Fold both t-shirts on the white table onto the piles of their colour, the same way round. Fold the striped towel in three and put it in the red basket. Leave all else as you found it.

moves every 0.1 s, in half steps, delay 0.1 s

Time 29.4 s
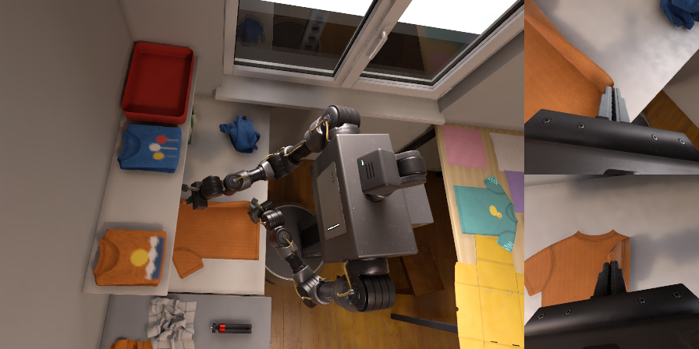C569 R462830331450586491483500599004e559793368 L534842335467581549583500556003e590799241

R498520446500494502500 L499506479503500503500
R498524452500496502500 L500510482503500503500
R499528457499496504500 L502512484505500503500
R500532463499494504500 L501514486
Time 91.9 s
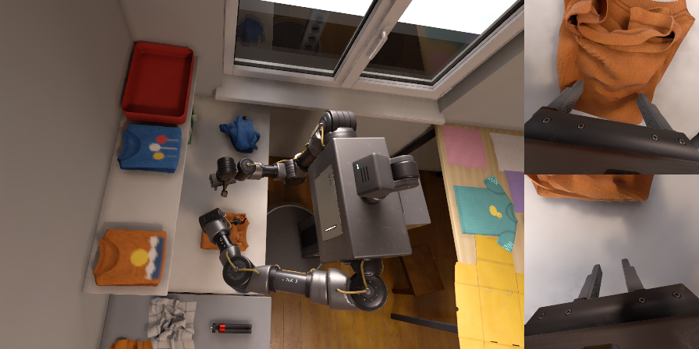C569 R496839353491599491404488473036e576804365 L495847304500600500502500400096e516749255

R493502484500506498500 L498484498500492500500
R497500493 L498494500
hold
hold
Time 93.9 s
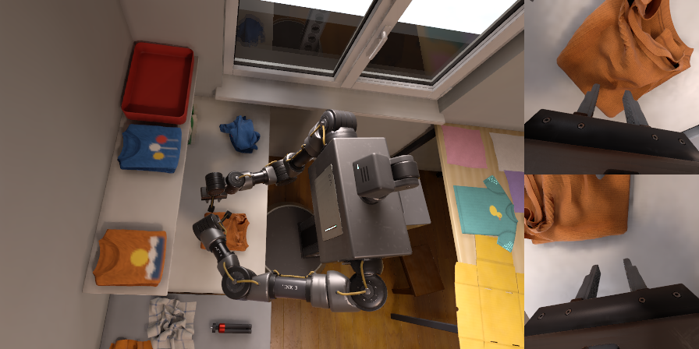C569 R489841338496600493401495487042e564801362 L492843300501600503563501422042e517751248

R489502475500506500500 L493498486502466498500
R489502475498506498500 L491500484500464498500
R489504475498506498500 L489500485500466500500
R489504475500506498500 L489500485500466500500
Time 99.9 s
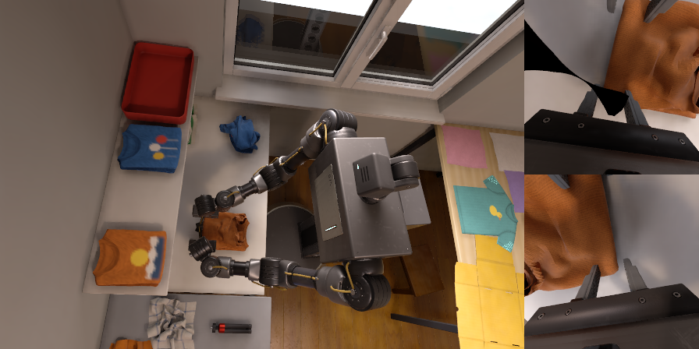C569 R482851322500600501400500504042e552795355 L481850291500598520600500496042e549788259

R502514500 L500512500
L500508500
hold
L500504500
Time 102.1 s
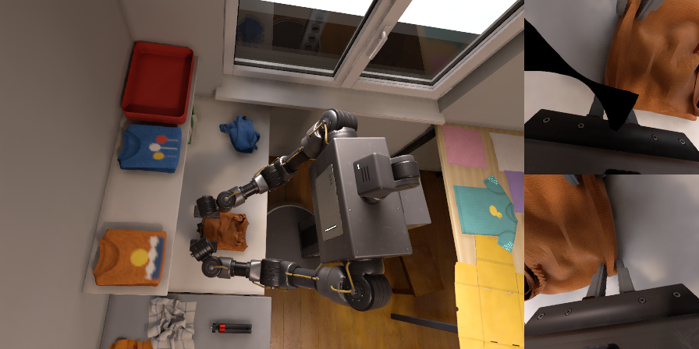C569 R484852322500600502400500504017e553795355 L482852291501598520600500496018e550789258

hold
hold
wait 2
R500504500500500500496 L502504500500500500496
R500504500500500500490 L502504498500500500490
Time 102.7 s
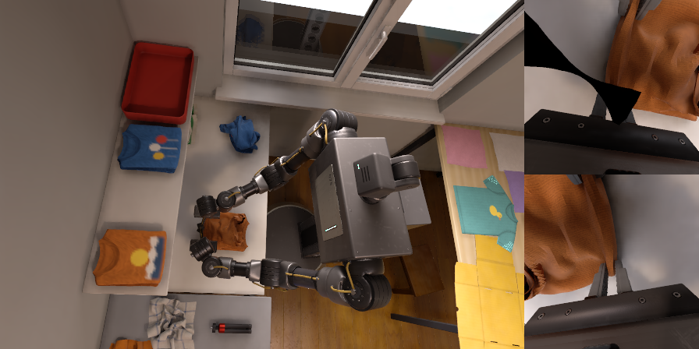C569 R484852322500600501400500504015e553795355 L482852291500598520600501496015e550789258

R502504500500500500494 L504504499500500500493
R504504501 L504504499
R504504501
hold
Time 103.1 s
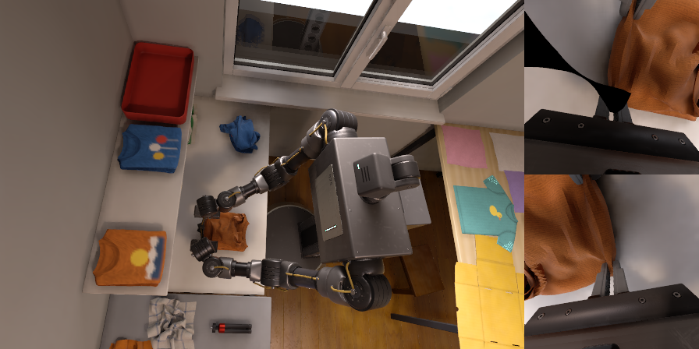C569 R484852322500600501400500504008e554795355 L483852290500598520600501496008e551789258

hold
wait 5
Le485492486
Le471484473
Le466480468
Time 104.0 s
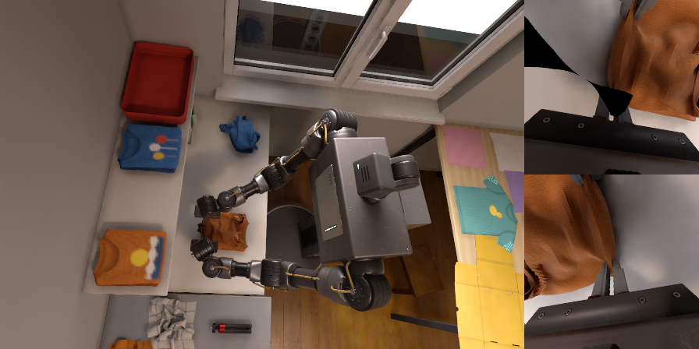C569 R484852322500600501400500504008e554795355 L483852291500598520600501496008e549789257

Le466478468
Le466478468
Le468476468
Le468474470
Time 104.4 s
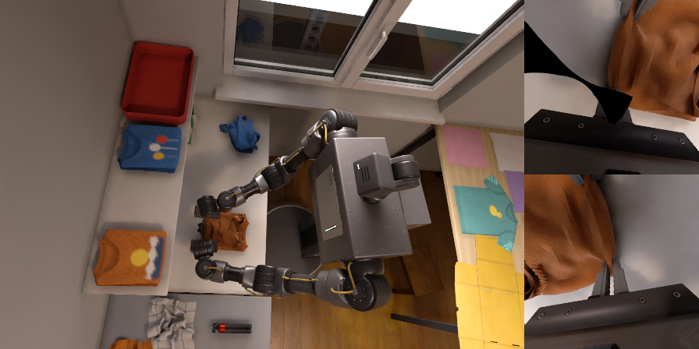C569 R484852322500600501400500504008e554795355 L483852291500598520600501496008e543784250

Le469474473
L502504498e471474475
Le471472475
Le472472477
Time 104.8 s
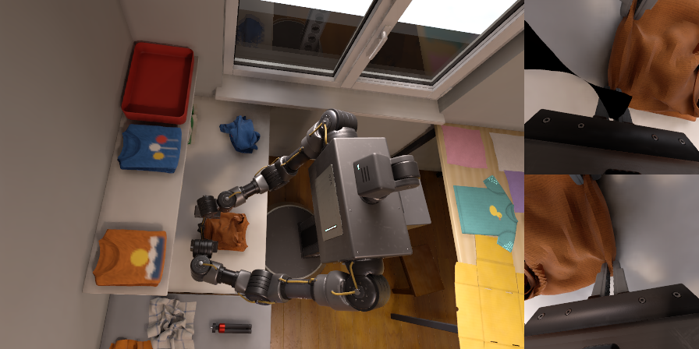C569 R484852322500600501400500504008e554795355 L483852291500598520600501496008e536779244

Le473472482
Le475470482
Le475470484
Le474468486
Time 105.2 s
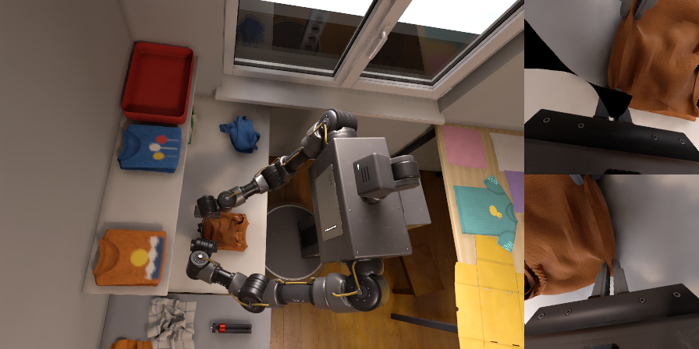C569 R484852322500600501400500504008e554795355 L483852291500598520600501496008e531773240

Le476468488
Le477468491
Le477468493
Le477466495
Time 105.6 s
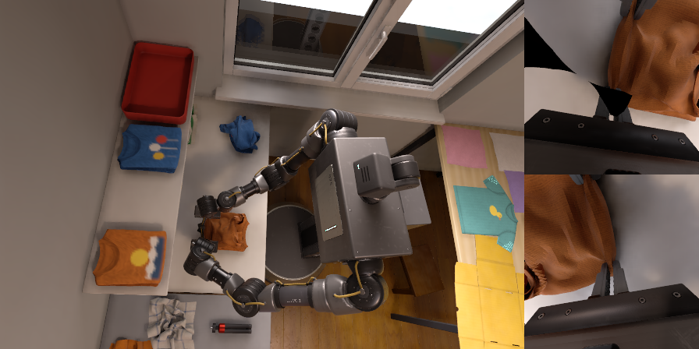C569 R484852322500600501400500504008e554795355 L483852291500598520600501496008e525766237

Le476464497
Le476462499
Le477462501
R502500500502498500500 L503500497e482468498
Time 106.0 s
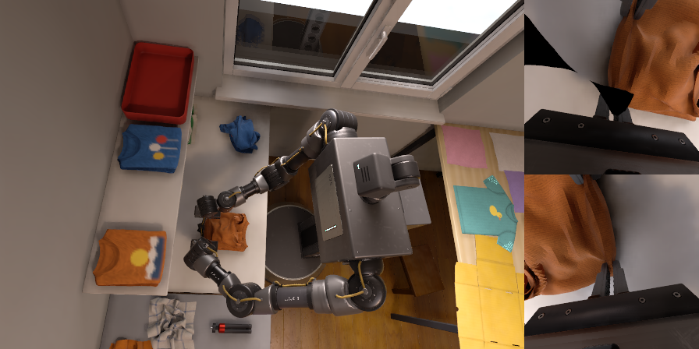C569 R484852322500600501400500504008e554795355 L483852291500598520600501496008e520758236

R505492495501496504500 L504492493495500505500e490478488
R507482489501492506500 L507482487492500510500e496484474
R509472486500490508500 L510474484491500512500e497484467
R510466484500490510500 L509468479491500512500
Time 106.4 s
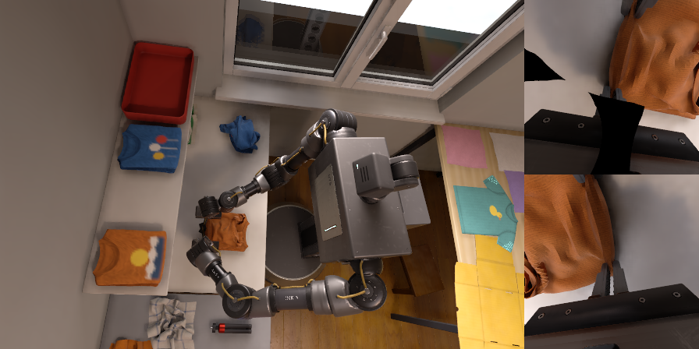C569 R485850321497600502400497501007e555796356 L484850289496598517600504496008e518753234

R510464484500490510500 L509466479491498512500
R508462483500490508500 L510464482491498512500
R508464481500492508500 L511464480492500510500
R509462479498492510500 L509462479492500510500
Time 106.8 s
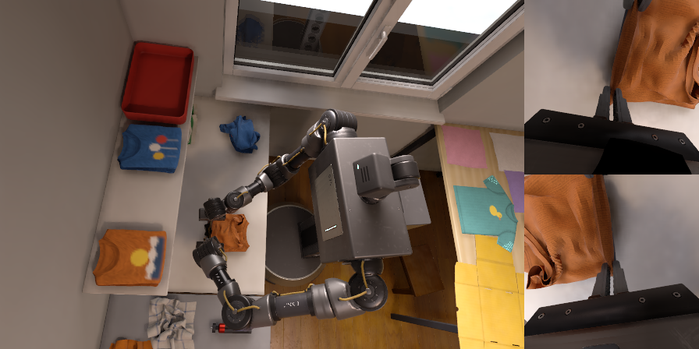C569 R487843317490599501401490493007e557797359 L486843285487599511599513496008e517749226

R509462477497490512500 L509462477493498515500
R509462477497488514500 L509462477494496517500
R510462476496488516500e498502518 L510462476494494517500e498476473
R510460474495488515500e496502518 L510460474496494518500e495468478
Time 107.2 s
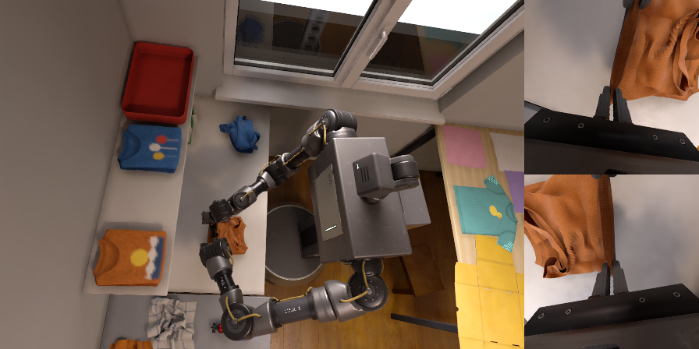C569 R489834312481598499403481486007e557798361 L488835280476597506597524497008e517745221

R508458473495488515500e495500515 L508458473496496518500e495468478
R508458473496488516500e495500513 L508458473494496517500
R506460475496488516500e493498515 L506460473494494517500
R506460475495488515500 L504460472496496518500e494466492
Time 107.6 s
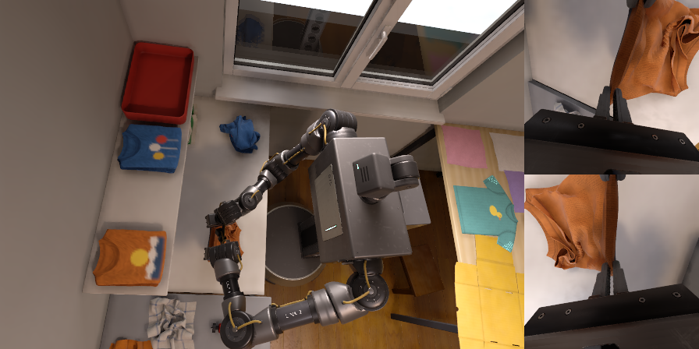C569 R491826307470595493407469479007e556798365 L490826275464593502593536499008e516739216

R504458474494490517500 L502460474496496516500e487452493
R502460474494490517500 L501458476499498514500e488444497
R499458475495492515500 L502458474499498514500e491448496
R502458474495492515500 L500458471499498514500e495454495
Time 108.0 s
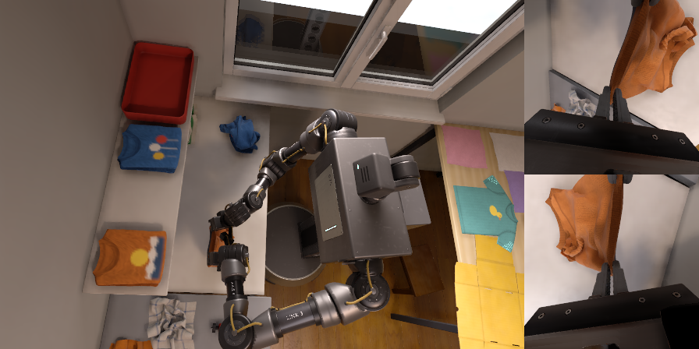C569 R491817301459590487414457473007e553797368 L490817269453588499588547501008e514730214

R501458476494492517500 L500460473499498514500e494456499
R499462477494492517500 L499464477498500516500e492456506
R498468481494492517500 L500468482498500516500e492464510
R499476485495492513500 L499474485499498512500e495470515
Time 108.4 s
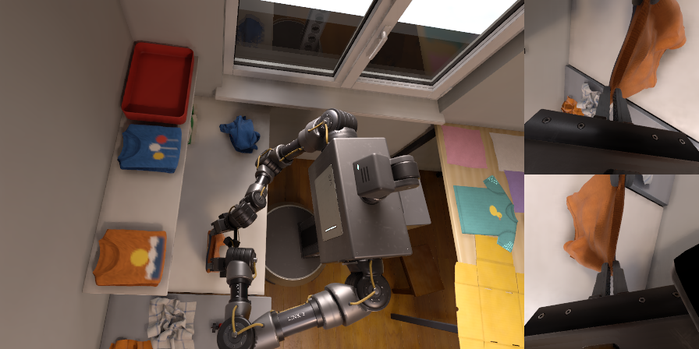C569 R491808296449584481422445470007e548794371 L490808264443582499582557502007e513720213

R500486492496494507500 L500486492e497480514
hold
L500500498498500502500
hold
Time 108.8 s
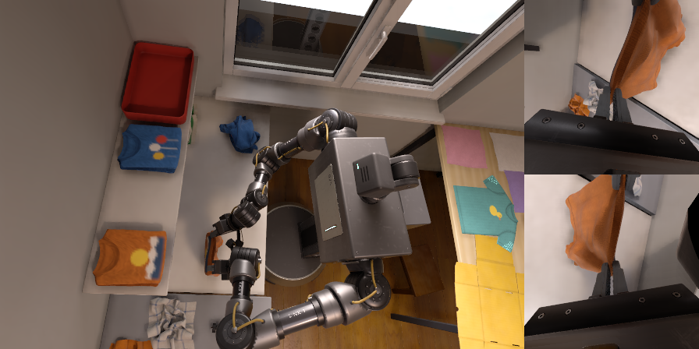C569 R491805294445580476426440469007e546793373 L490805262439579498579561502007e512716215

hold
hold
hold
L498500498
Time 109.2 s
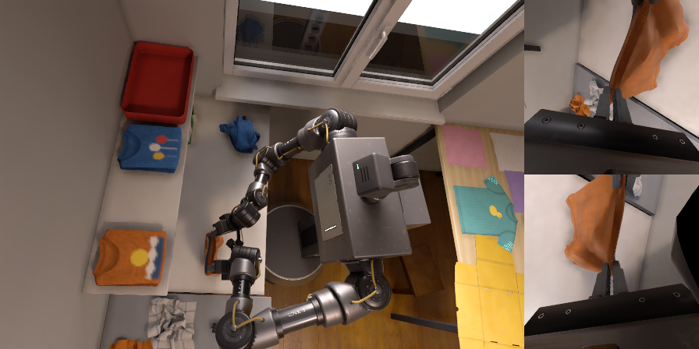C569 R491805293445580476426440469007e546794372 L490805262438579498579562501007e512716216

hold
hold
hold
hold
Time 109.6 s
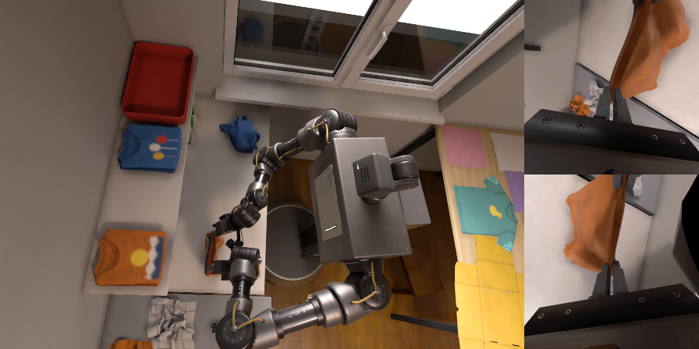C569 R491805293445580476426440469007e546794372 L490805261438579498579562502007e512716216

hold
R502498502
R502490502e498490502 L500492498e501494496
R500478500e498476502 L500478498e501480496
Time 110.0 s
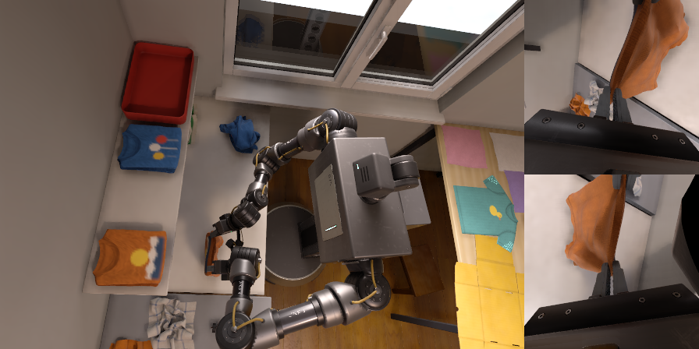C569 R491805294445580476426440469007e546794373 L490805261438579498579562502007e512716216

R500464500e500462500 L500464500e500464498
R502452500e500456500 L502452500e500452500
R502442500e497454497 L502444500e500444502
R500448500e497456497 L500448500e500448502
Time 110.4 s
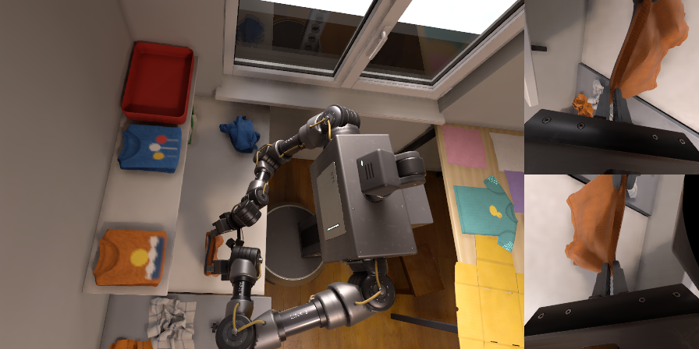C569 R491798293445580476426440469007e545787372 L490797261438579498579562502007e512709215

R500456502e498458500 L500456500e500454500
R500460502e500458502 L500460500e500460500
R500460500e500458502 L500460500e500460500
R502458500e500458500 L500458500e500458500
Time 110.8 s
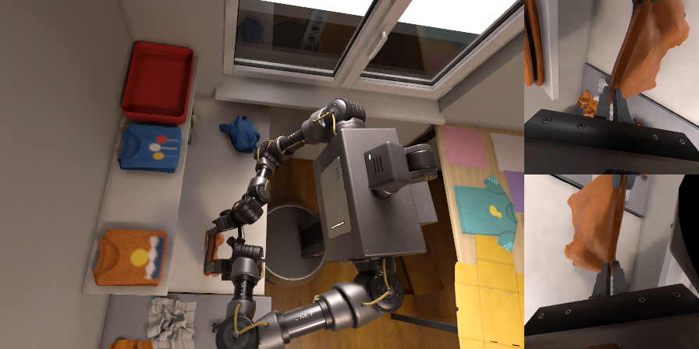C569 R491787294445580476426440469007e545777372 L490787261438579498579562501007e512698216

R502458500e500458500 L500458498e500458498
R500462500e500458502 L500462500e500460498
R500472500e503460505 L500472500e500468498
R500484502e503476505 L500484500
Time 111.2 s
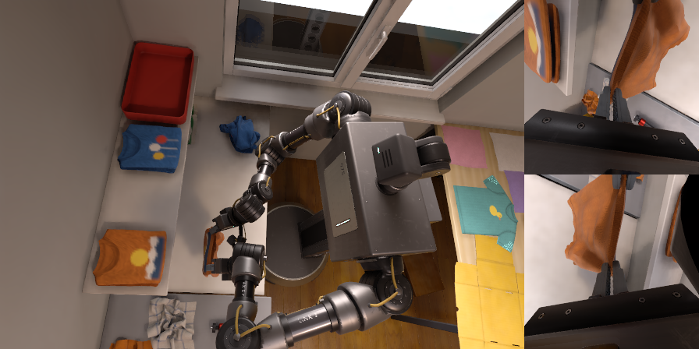C569 R491778293445580476426440469007e545768372 L490778261438579498579562502007e512690215

Re502494502
hold
hold
hold
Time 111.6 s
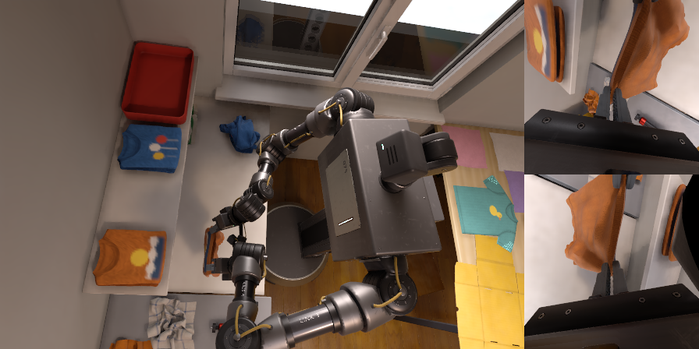C569 R491777294445580476426440469007e546765373 L490776261438579497579562502007e512688216

hold
hold
hold
hold
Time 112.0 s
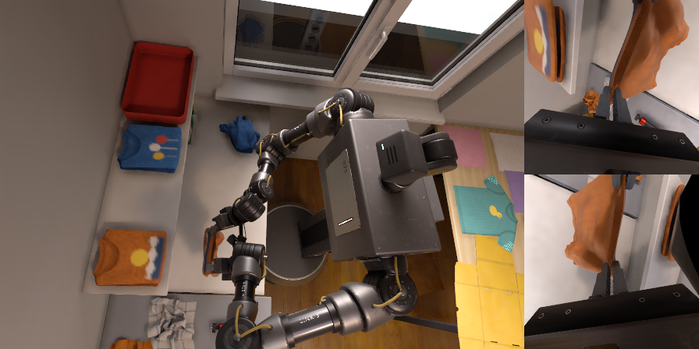C569 R491776294445580476426440469007e546765373 L490776261438579498579562502007e512687216

hold
hold
hold
hold
hold
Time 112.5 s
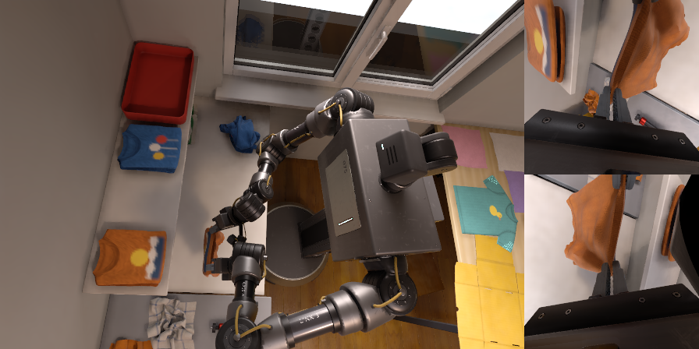C569 R491776294445580476426440469007e546765373 L490776261438579498579562502007e512687216

hold
R497480497496500507500 L495480495501500506500e494474507
R492458492495498515500 L490458492501500515500e493450521
R488444491494498517500 L488446491500502518500e493442531
R488440491492498517500 L488442489498502518500e495432540
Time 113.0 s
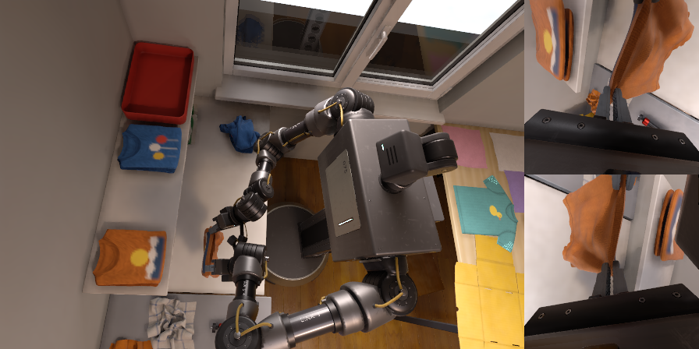C569 R490772292441576474430435470007e541762375 L489772260434575498575566502007e511682217

R488434489492496517500 L487434487500500518500e495422548
R487430487492496517500 L485430486500500518500e499412559
R487428487492498517500 L487430487498502518500e503408566
R487428487492498517500 L485428486498502518500e509416561
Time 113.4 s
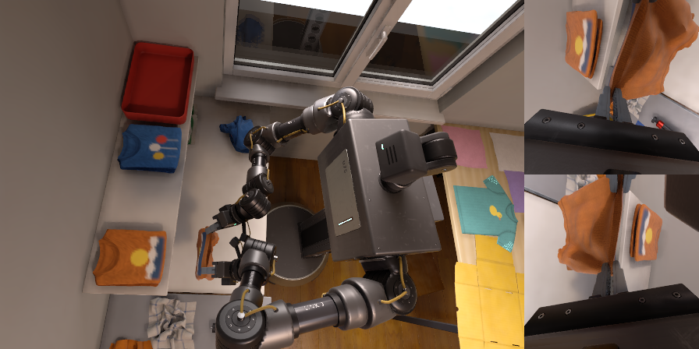C569 R487758290432567469439426472007e532755377 L486759258425566500566575501007e510666227

R484430488492496517500 L482430488500500516500e514430556
R482430488492496517500 L480430487500500518500e515432559
R481432492493500515500 L480432489498500516500e518438537
R481428492493502515500 L477430491499500514500e523444497
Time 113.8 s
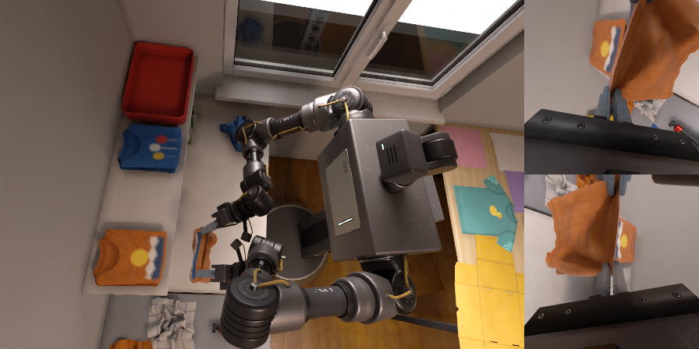C569 R484743287425556464450417476006e523747377 L483743255417556501556583500007e513650239

R477424491495502513500 L476426488501500515500e526448457
R476422490495502513500 L474422488501502515500e531454433
R472424490493502513500 L472422488499502514500
R469422493493502513500 L469422491499502514500
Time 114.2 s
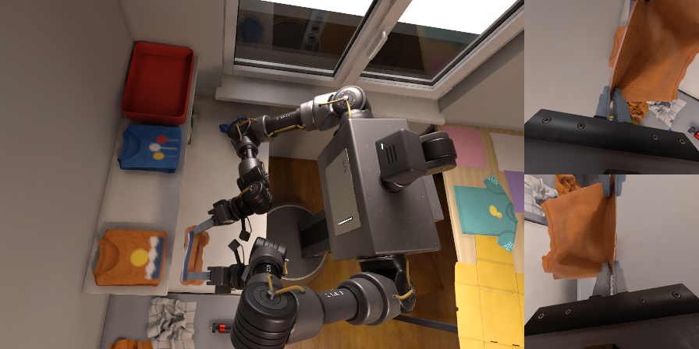C569 R479727286420546463458411480006e516738374 L478728254412547501547588500007e519639232

R468432497495502513500 L466432494501502515500e531498400
R466438498495502513500 L464438496500502516500
R464454498495502513500 L464456496501502515500
R462468498493502513500 L461468499501502515500
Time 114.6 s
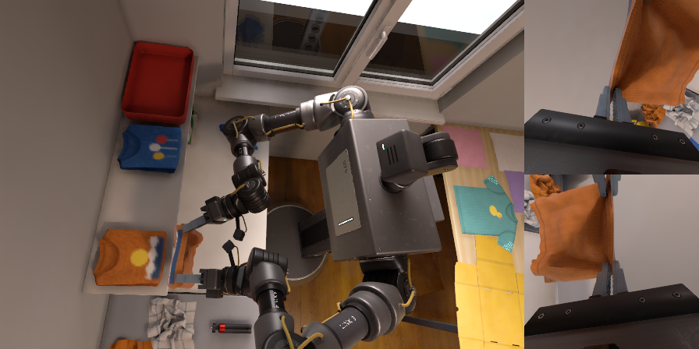C569 R472712284415537462466407485006e511732371 L471713252407537502537593499007e526636213

R459480501496502507500 L459482501
R456490502500504502500 L456490502
R452496502 L452496502
R447494500500504500500 L447496500
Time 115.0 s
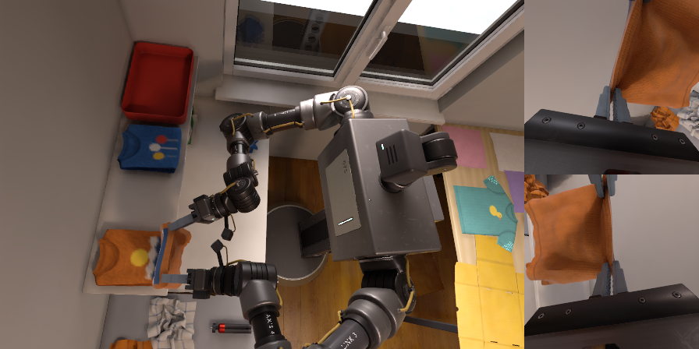C569 R463708284413532463471405488006e510729372 L462708252405531503531595499007e528643200

R442498501500504500500 L440496501500502498500
R438496504500504500500 L438496502
R433496505500504500500 L434498503e494516499
R434496503500504500500 L433500505
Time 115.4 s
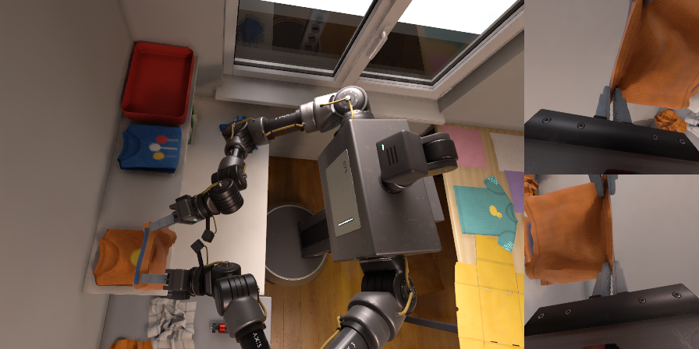C569 R451707284412532466470405488006e512732367 L449707252405532503532595499007e529650194

R431496505500506500500 L431498505500500500500
R429498505 L430498503
R432498503500504500500 L430500503e483510523
R434498503500504498500 L432500503500500498500e481506529
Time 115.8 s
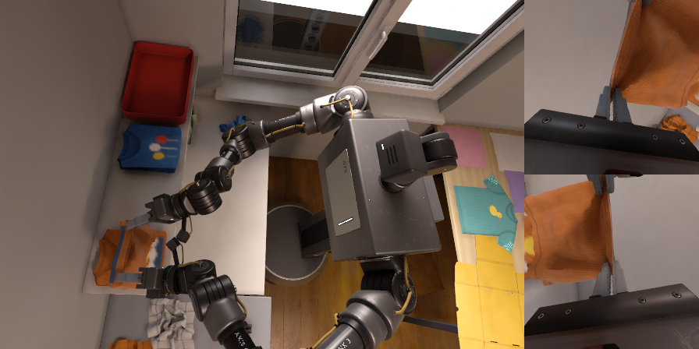C569 R436706285411533468469405489006e511730362 L435706253405533503533595499007e526653197

R438496504500504500500 L438500504e481510529
R441496505500504500500 L441500505e481512529
R446496504500504500500 L446500504
R448496503500506500500 L448500503
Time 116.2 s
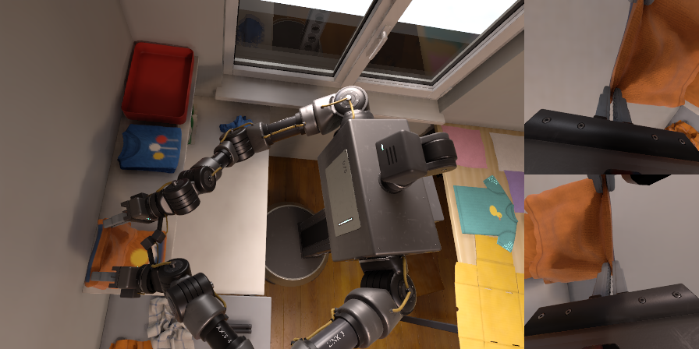C569 R422706286410534471468406489006e509726358 L421706253406534503534594499007e521655203

R456498502 L455502500498500498500
R465496502500504500500 L463502500
R479498501 L481500502
L495500503
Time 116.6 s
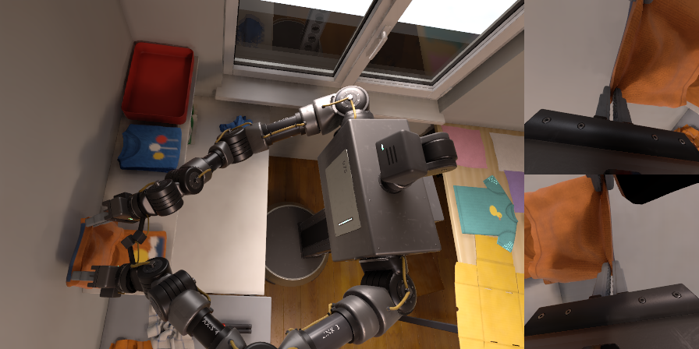C569 R412706286410534474467406490006e507720355 L410706254406535503535594499007e518658209

hold
hold
hold
hold
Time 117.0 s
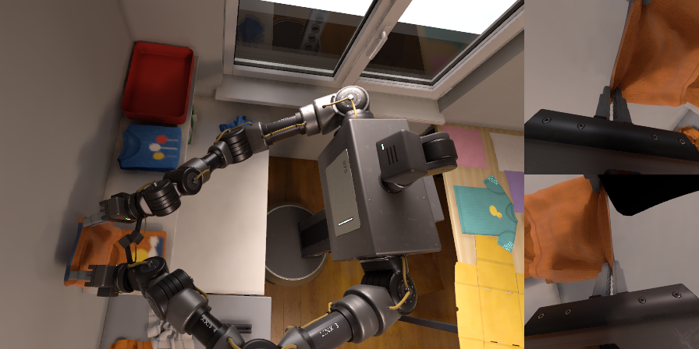C569 R411706286409534474467406491006e507719354 L410706254406534503534594499007e518658209

R500500502
hold
R502498502
hold
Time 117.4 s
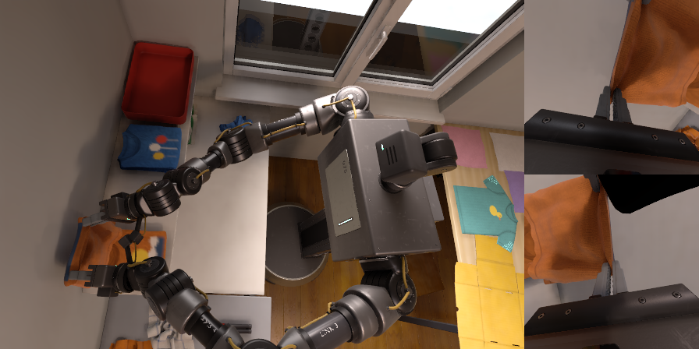C569 R411706286409534474467406491006e507719354 L410706254406534503534594499007e518658209

hold
hold
hold
hold
